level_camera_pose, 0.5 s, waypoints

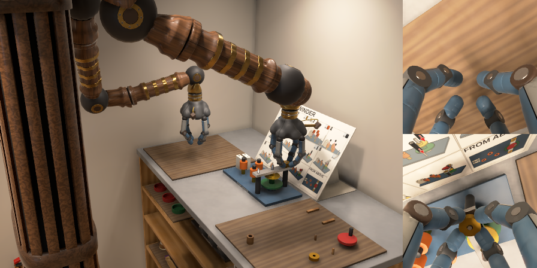R 316 708 1526, 0 100 0, -66 0 -75, 25, tips 0 -22 178, 22 0 178, 1 22 178, -22 0 178. L -31 719 1787, 0 100 0, -75 0 -66, 33, tips 0 26 178, 27 0 179, 0 -26 178, -27 0 179. Base. Camera 826, 0 36 93, 100 1 0
R579677632500600500434500425025t500500500i500500500m500500500r500500500 L492680697500600500425500434033t500500500i500500500m500500500r500500500 B500500500

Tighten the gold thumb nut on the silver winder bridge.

R579677631500600500401500516009t500510495i485501492m498484491r514499492 Li500500501r501500500
